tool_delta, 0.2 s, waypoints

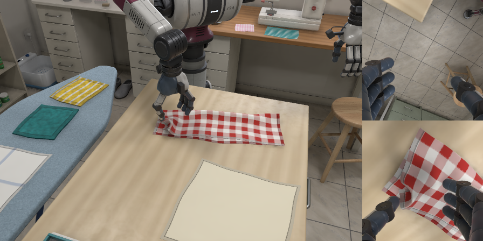R -24 602 825, 2 100 3, 83 -3 56, 65, tips 0 -44 145, 23 37 147, 0 39 147, -23 37 147. L 547 507 962, 0 100 0, -10 0 100, 83, tips 0 51 145, 23 -50 147, 0 -50 146, -23 -50 146. Camera 660, 0 61 79, 100 0 0

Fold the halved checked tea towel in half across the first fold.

R489505530502498512497t500502500i500503500m500500499r500502500 L500500500500500500499t500500501i500500500m500500500r500500500
